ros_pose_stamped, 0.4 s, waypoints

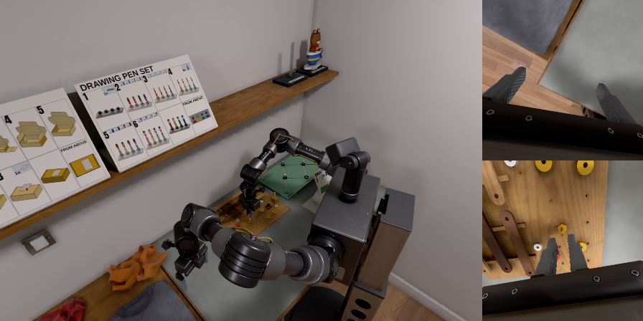R 508 -67 81, 0 0 -100, -97 23 0, 18. L 447 449 310, 0 0 -100, 0 -100 0, 110. Base. Camera 7 826 1201, 42 -69 -59, -87 -49 -4
right_pose: {position: {x: 0.5084, y: -0.0670, z: 0.0814}, orientation: {x: -0.619, y: 0.785, z: 0.000, w: 0.002}}
right_gripper: {position: 0.0182}
left_pose: {position: {x: 0.4465, y: 0.4486, z: 0.3101}, orientation: {x: 1.000, y: 0.000, z: 0.000, w: 0.000}}
left_gripper: {position: 0.1100}
base: {forward: 0.0000, left: 0.0000, turn_left: 0.000}

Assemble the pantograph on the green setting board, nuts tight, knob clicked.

right_pose: {position: {x: 0.5085, y: -0.0676, z: 0.0525}, orientation: {x: -0.619, y: 0.785, z: 0.000, w: 0.002}}
right_gripper: {position: 0.0212}
left_pose: {position: {x: 0.4466, y: 0.4484, z: 0.3101}, orientation: {x: 1.000, y: 0.000, z: 0.000, w: 0.000}}
base: {forward: -0.0001, left: 0.0000, turn_left: 0.000}
